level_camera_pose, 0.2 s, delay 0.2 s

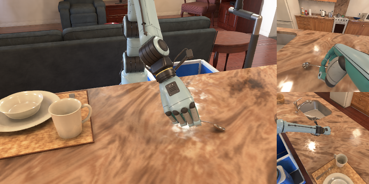R 177 448 585, 49 87 0, 4 -2 -100, 0, tips 21 43 128, 22 63 130, 8 52 80, -12 49 71, -26 48 64. Camera 484, -1 50 87, 100 2 0
R544612396549587500504498400000t500500500i500500500m500500500r500500500l500500500

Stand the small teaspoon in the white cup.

R543599401548588500504498400000t500502499i501498499m500500501r499501500
